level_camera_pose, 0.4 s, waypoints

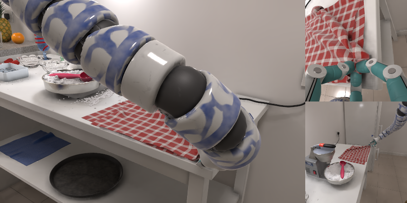R 157 371 620, 5 56 83, 31 78 -54, 2, tips 0 -10 144, 8 4 143, -7 4 143. Camera 406, 1 36 93, 100 -3 0
R539593405505556583531578446002t500500500i500500500m500500500

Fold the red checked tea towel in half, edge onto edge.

R539594405505556583531578446030t500525482i469483471m531482471
